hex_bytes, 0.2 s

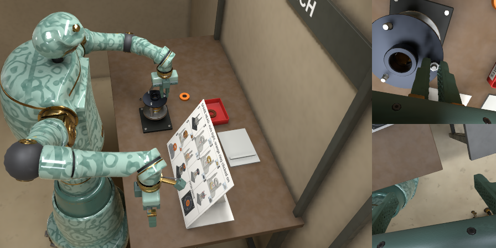R -59 971 543, 1 100 0, 13 0 -99, 110. L -46 1130 1196, 0 100 0, 97 0 23, 12. Base. Camera 1290, 3 74 67, 100 -5 0

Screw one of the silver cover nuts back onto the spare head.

80080080080080080000080080080080080A808C09800800800
